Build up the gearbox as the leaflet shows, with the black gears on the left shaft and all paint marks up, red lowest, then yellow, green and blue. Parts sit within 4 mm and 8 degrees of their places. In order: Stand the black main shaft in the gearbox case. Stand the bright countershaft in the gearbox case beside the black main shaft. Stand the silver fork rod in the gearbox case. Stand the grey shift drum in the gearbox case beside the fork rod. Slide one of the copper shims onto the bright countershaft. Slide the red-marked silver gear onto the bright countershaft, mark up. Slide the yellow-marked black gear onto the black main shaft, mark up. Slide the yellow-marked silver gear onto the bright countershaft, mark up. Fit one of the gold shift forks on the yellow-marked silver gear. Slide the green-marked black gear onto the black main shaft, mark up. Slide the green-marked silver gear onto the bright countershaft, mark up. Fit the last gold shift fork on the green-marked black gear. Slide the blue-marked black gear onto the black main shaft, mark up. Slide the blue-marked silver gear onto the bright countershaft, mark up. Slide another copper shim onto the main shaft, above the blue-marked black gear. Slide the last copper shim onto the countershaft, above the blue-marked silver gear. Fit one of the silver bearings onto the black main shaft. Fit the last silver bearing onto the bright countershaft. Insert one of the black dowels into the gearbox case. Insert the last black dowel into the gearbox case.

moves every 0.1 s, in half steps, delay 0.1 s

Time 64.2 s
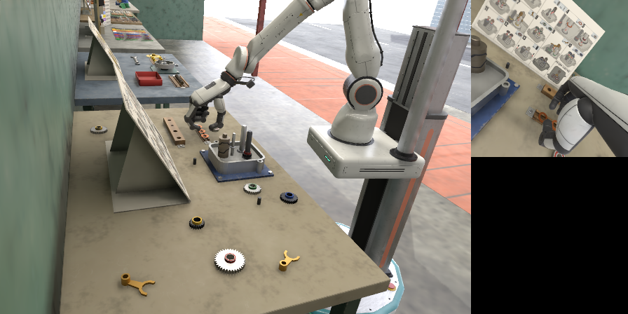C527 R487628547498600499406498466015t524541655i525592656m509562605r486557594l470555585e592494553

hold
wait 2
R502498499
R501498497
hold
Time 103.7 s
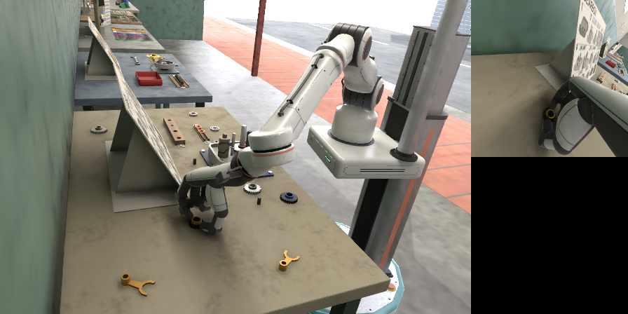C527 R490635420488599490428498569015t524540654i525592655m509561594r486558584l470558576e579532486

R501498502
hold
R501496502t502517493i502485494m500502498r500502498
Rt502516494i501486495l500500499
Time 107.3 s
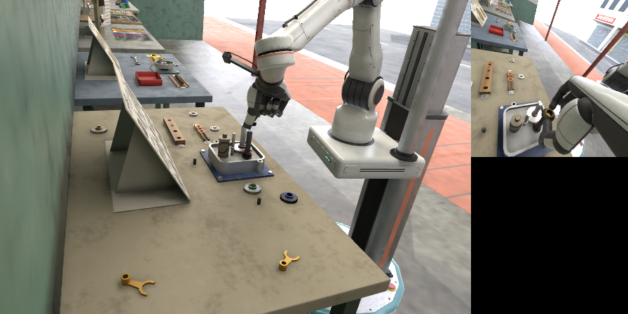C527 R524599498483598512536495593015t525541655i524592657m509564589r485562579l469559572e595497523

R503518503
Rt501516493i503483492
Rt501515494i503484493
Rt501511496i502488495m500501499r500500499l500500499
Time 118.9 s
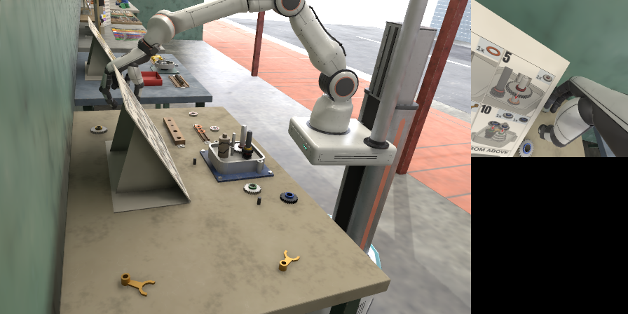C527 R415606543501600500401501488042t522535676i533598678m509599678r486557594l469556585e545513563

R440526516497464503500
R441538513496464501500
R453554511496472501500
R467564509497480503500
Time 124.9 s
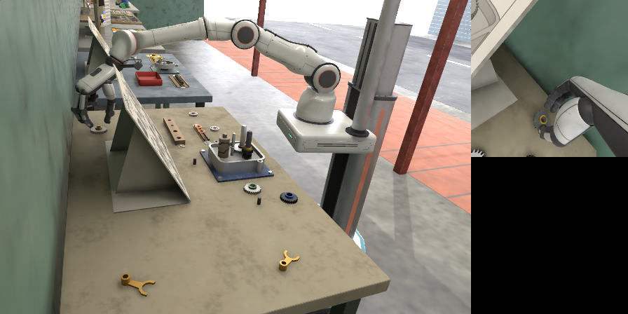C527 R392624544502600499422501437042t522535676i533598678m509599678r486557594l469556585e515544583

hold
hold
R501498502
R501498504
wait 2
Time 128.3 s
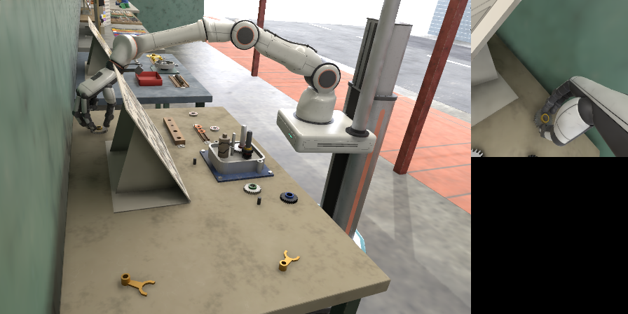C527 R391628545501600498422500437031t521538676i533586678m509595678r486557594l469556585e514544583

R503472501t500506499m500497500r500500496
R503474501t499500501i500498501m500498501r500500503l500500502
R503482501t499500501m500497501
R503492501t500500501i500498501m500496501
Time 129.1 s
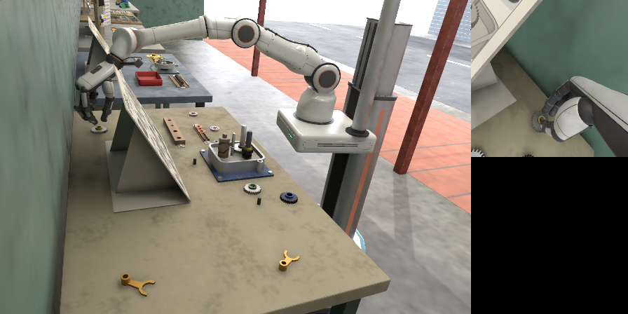C527 R392622545501600498422500437015t522547676i534581678m509585678r486557594l469556584e515543583

Rt500504500i500494500m500495500
Ri500495500m500495500
Rt500497501i500508500m500504500
Rt500491500i500518501m500512500
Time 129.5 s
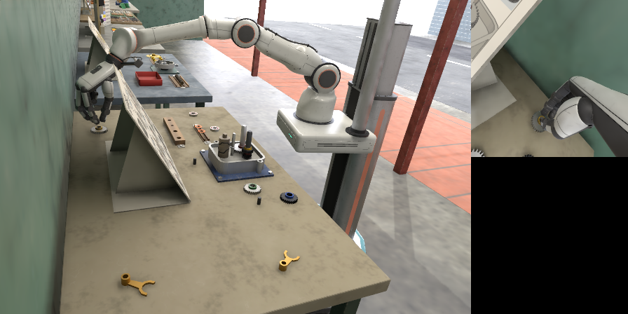C527 R392622545501600498422500437004t522552676i534575679m509579678r486557594l469556584e515543583

Rt500485500i500521500m500517500
Rt500486500i500515500m500515500
Ri500508499
hold
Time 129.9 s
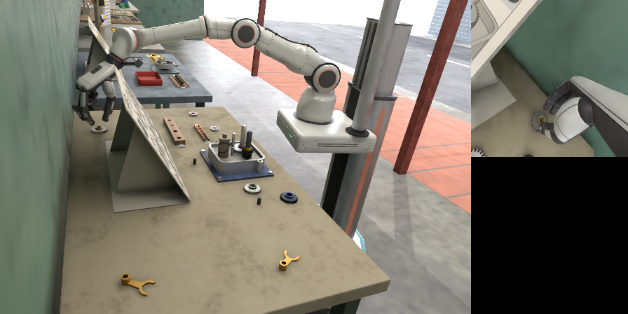C527 R392622545501600498422500437035t522538677i534595679m509595678r486557594l469556584e515543583

hold
hold
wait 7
R503510501
R503522501
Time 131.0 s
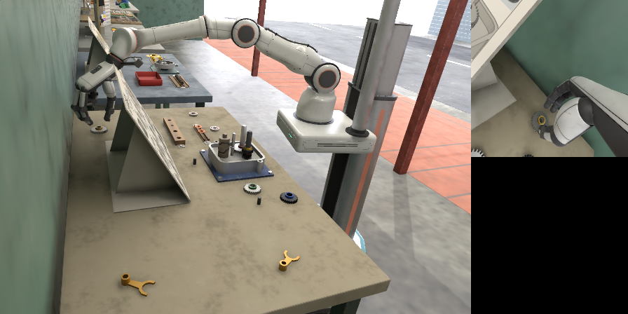C527 R391622545501600498422500437043t521534677i534598678m509599678r486557594l469556584e515543583

R503528501
R503524501
R503518501500500500500
R503512501
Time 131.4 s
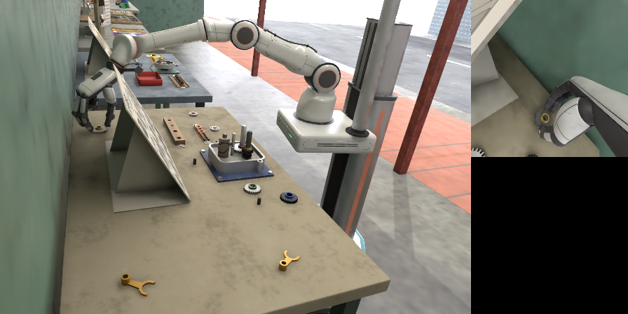C527 R392628545501600499422500437043t521534677i534598678m509599678r486557594l469556584e514544583

hold
hold
Rt500507500i500495500
hold
Ri500495500
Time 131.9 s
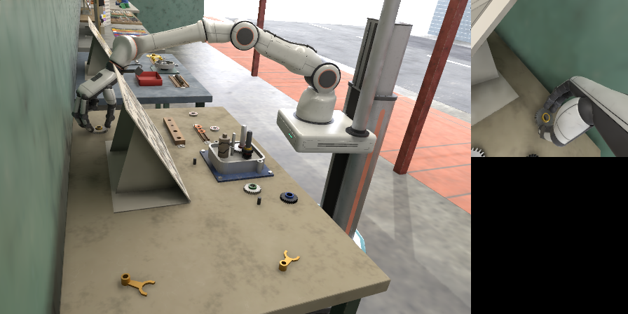C527 R392628545501600499422500437041t521536677i534597678m509599678r486557594l469556584e514545583

Rt500506500i500494500
Rt500505500i500495500
Rt500505500i500499500
Rt500505498i499497499m500497499r500500499
Rt501513496i499493498m500494498r500500496l501500497
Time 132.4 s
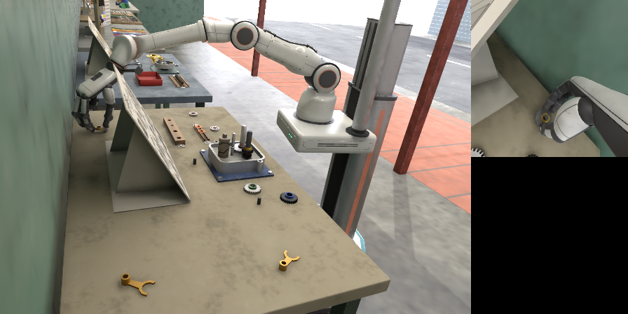C527 R392628545501600499422500437034t521541678i534593679m509599678r486557594l469556584e514545583

R503504501t502520494i498489497m500490497
R503500501t502522494i498488497m500490497r500500496l501501496
R503492501r500500496l501501496
R503482501r500500496
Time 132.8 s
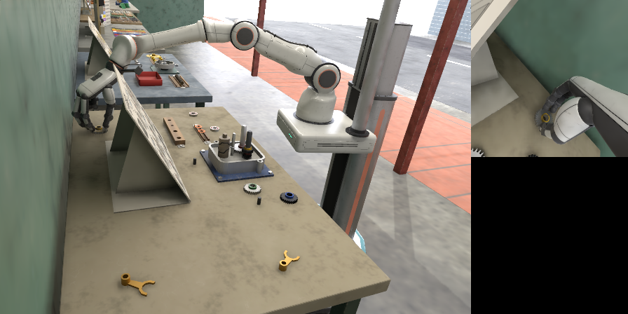C527 R391628545501600498422500437034t521540677i534593678m509598678r486557589l470556580e514545583

R503474501r500501496l501501497
R503468501r500501496l500501497
R503474501
Rr500501496l500501497
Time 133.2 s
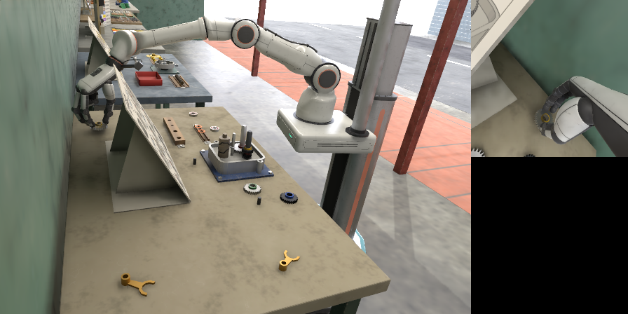C527 R392623545501600499422500437034t520540677i534592678m509598678r486558584l470558576e515543583

hold
Rr499501497l500501497
hold
R509486503r499502498
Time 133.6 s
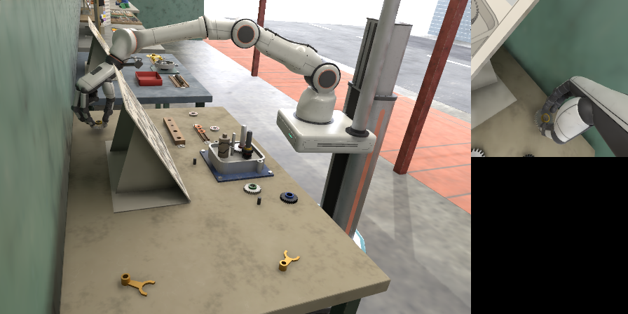C527 R392623545501600499422500437034t520540677i534592678m509598678r486559581l469559573e515543583

R523468505500502500500
R541460509500506500500
R559464514500510500500
R573472518500512500500
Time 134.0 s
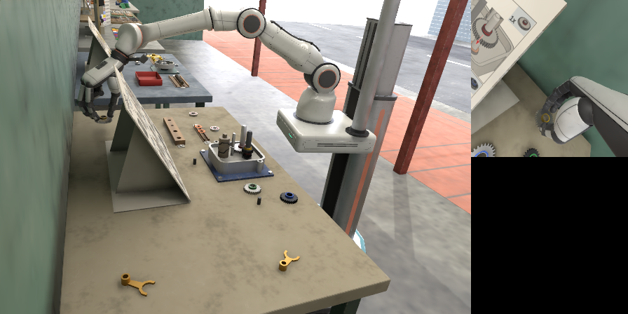C527 R398617546501600498420500440033t520540677i534592678m509598678r485560580l469559572e519534584

R587476519499514498500
R597478520501516497500
R604476522501516497500
R607476523501516497500
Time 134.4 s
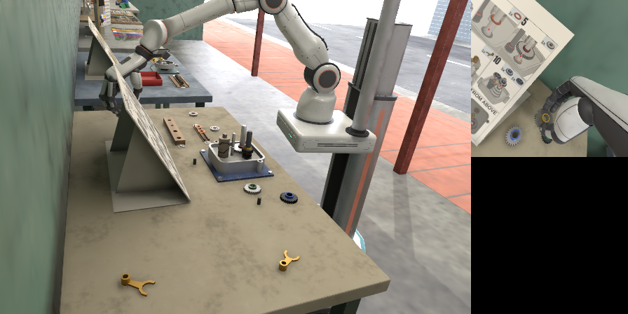C527 R417613550500600498414499450033t520540677i534592678m509598678r485560580l469559572e536513585

R609476523501518497500
R611476517501518496500
R613474509501518496500
R610476501501518496500
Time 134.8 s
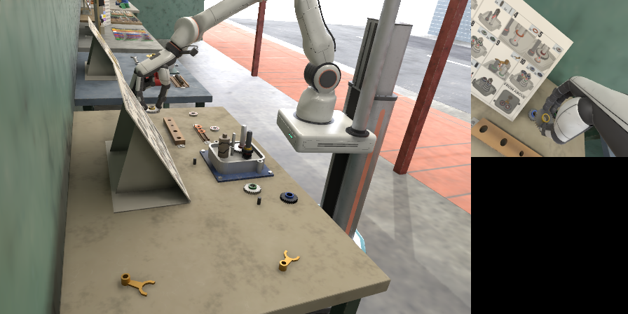C527 R441608554499600497407498462033t520540677i534592678m509598678r485560580l469559572e557498588

R606476490501516496500
R605474480501516496500
R597474469503518495500
R591476463503516495500
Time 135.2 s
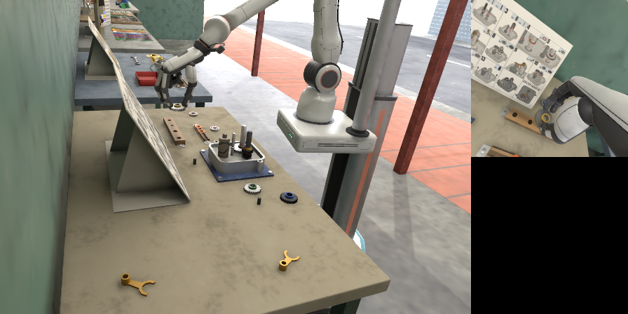C527 R464603551499600496403498476033t520540677i534592678m509598678r485560580l469559572e580490590

R586478454501516496500
R590476442501518496500
R588474437501518497500
R587474431501518497500
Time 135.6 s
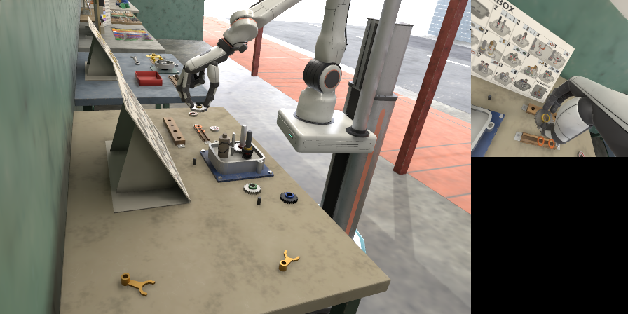C527 R480599542500600497401499487033t520540677i534592678m509598678r485560580l469559572e596489594

R585476427499516498500
R585478425499516496500
R587478426499518496500
R585476427501518496500
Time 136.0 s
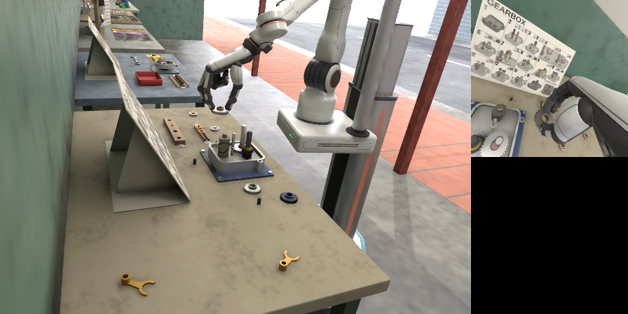C527 R501594525498600497400498503033t520540677i534592678m509598678r485560580l469559572e602489599

R580482431501516496500
R568494439499514496500
R554508452499510496500
R531520473
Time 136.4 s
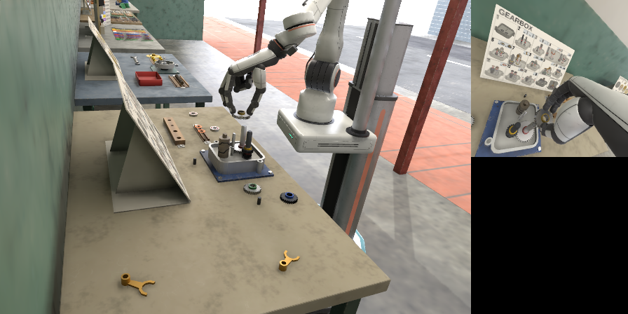C527 R517591512497600497401498515033t520540677i534592678m509598678r485560580l469559572e599489598

R511522490
R500512500499500496500
R498500501
hold
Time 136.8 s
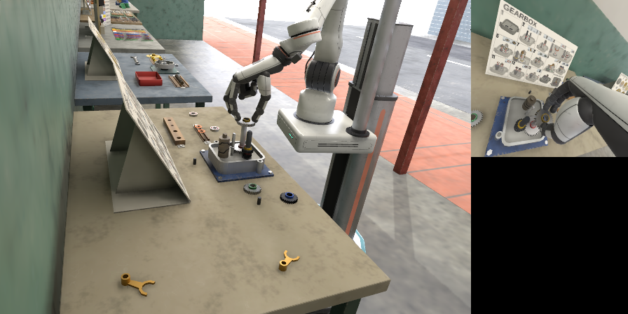C527 R520595510499600497401500516033t520540677i534592678m509598678r485560580l469559572e597489595

hold
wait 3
R498498501
hold
hold
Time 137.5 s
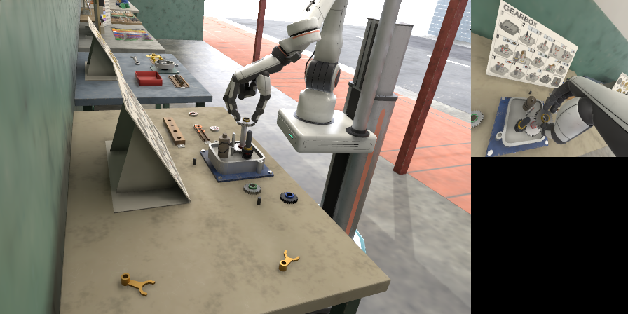C527 R519595509499600497401500516033t520540677i534592678m509598678r485560580l469559572e597489595

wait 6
R497504505500502500500
R496510506498502501500
R497514503
R499518503
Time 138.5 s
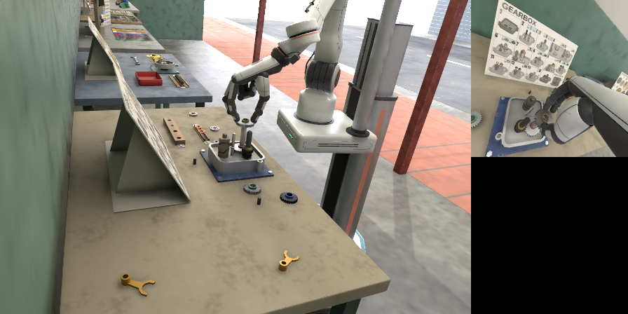C527 R519596509499600496401500516033t520540677i534592678m509598678r485560580l469559572e596489594

R501526502
R499538504
R499548504
R499550503
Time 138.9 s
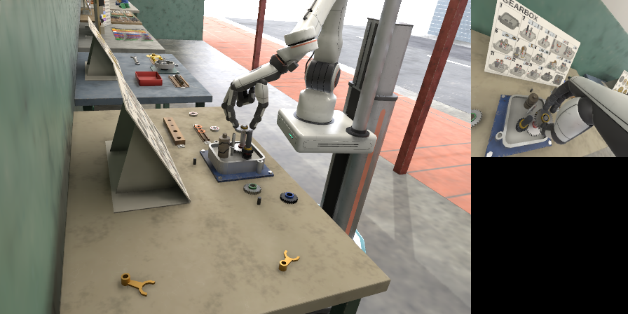C527 R519603510499600496401500516033t520540677i534592678m509598678r485560580l469559572e595489591

R501540502
R501528504
R501518502
R501514502
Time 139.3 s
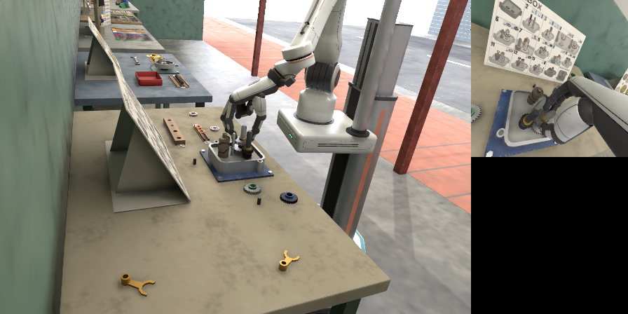C527 R519612510499600496401500516033t520540677i534592678m509598678r485560580l469559572e592489587

R501508502
hold
hold
R501498502r500501500
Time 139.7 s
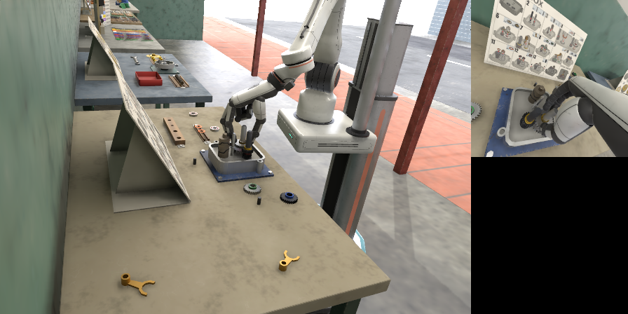C527 R519614510499600496401500517033t520540677i534592678m509598678r485560580l469559572e592489585

Rt503516496i499493498m499493498r500500502l501499502
Rt502503498i500501499m500497499r500498509l501499505
Rt502495500i500506500m500501500r500498507l502496509
Rt501493500i500507500r500498511l501497509
Rt501493500
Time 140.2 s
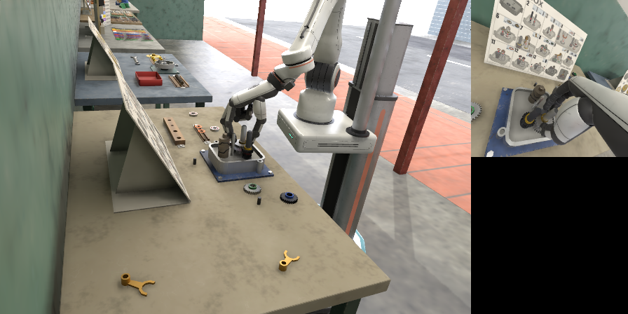C527 R519614510499600496401500517035t521540676i534594678m509598678r486558587l470557578e592489585

Rt500497500i500502500r500499504
Rr500500502l500500502
R499498503
R499488503
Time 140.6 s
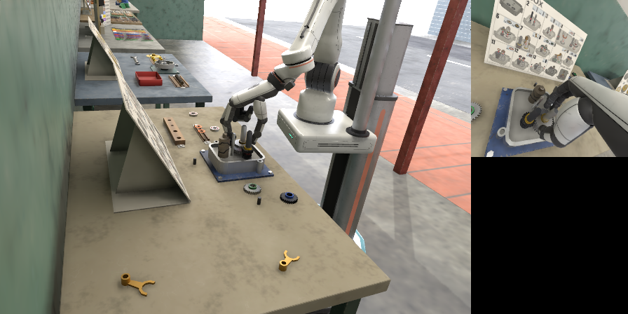C527 R519614510499600496401500517044t522534677i534599678m509599678r486557593l470555584e592489585

R501472502
R500452500500498500500
R496436495502494499500
R493426485504486499500
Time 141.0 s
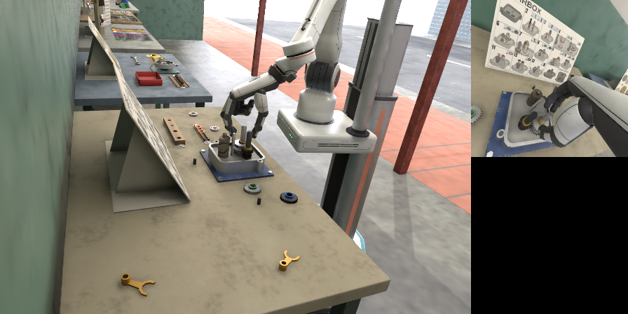C527 R519609509499600496401500516044t522534677i534599678m509599678r486557594l470555585e593489588

R490426476504478499500
R487440475504476501500
R489466480504480501500
R494494487502488499500
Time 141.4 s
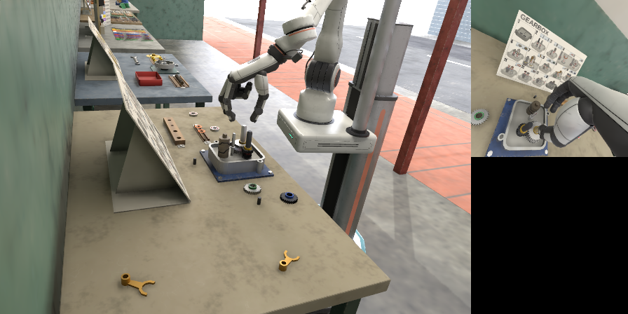C527 R516593504500600500400500500044t522534677i534599678m509599678r486557594l470555585e596489593

R498512494500494500500
R499514498
hold
hold
